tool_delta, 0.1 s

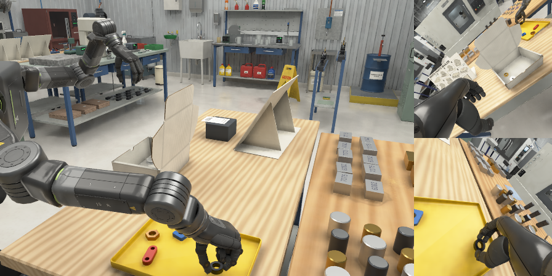R 25 494 542, 0 100 0, 92 0 40, 22, tips 14 27 125, 25 63 126, 6 64 125, -10 40 61, -21 40 55. L -318 256 1306, 0 100 0, -92 0 40, 50, tips 14 -14 124, 21 -79 125, 4 -79 125, -12 -80 121, -27 -82 109. Base. Camera 538, 0 36 93, 100 -1 0

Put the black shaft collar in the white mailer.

R524493455500500501485t503514497i499491498m500496498r500500498l500500499 L500501500500500500501t500500500i500500500m500500500r500500500l500500500 B500500500
